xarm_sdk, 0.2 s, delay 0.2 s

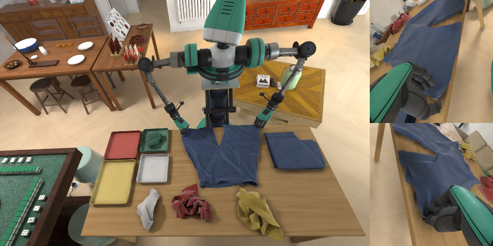R 330 -280 24, 0 0 -100, 67 75 0, 0, tips 13 41 125, 22 50 126, 2 51 126, -13 47 122, -28 49 109. L 309 255 45, 0 0 -100, -65 76 0, 35, tips 16 -22 124, 21 -71 125, 4 -72 125, -12 -72 122, -27 -74 110. Base. Camera 1100 -172 1108, -61 -8 -79, -1 100 -9
right.set_servo_cartesian([329.6, -279.9, 24.1, 179.9, 0.1, 138.2])
right.set_gripper_position(0)
right.move_thumb(13.1, 41.2, 124.6)
right.move_index(21.7, 50.0, 125.6)
right.move_middle(2.2, 50.7, 125.8)
right.move_ring(-12.7, 47.2, 121.8)
right.move_little(-27.8, 49.0, 109.3)
left.set_servo_cartesian([309.3, 255.3, 44.8, -180.0, 0.0, -139.8])
left.set_gripper_position(306)
left.move_thumb(15.5, -22.1, 124.1)
left.move_index(21.0, -71.4, 125.4)
left.move_middle(4.0, -71.8, 125.4)
left.move_ring(-12.3, -71.9, 121.6)
left.move_little(-27.5, -73.8, 109.7)
base.move(0.0, 0.0, 0.0)

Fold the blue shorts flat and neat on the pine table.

right.set_servo_cartesian([329.5, -280.1, 24.1, 179.9, 0.1, 138.2])
right.move_thumb(19.9, 77.0, 105.7)
right.move_index(19.1, 29.8, 115.7)
right.move_middle(4.9, 38.8, 119.9)
right.move_ring(-12.7, 47.1, 121.8)
right.move_little(-27.8, 49.2, 109.3)
left.set_servo_cartesian([307.3, 232.0, 90.9, -180.0, 0.0, -139.8])
left.set_gripper_position(312)
left.move_thumb(15.4, -21.1, 124.9)
left.move_index(21.5, -71.8, 125.7)
left.move_middle(4.0, -71.7, 125.4)
left.move_ring(-12.8, -72.2, 121.2)
left.move_little(-27.4, -74.0, 109.7)
base.move(-0.2, 0.0, 0.0)
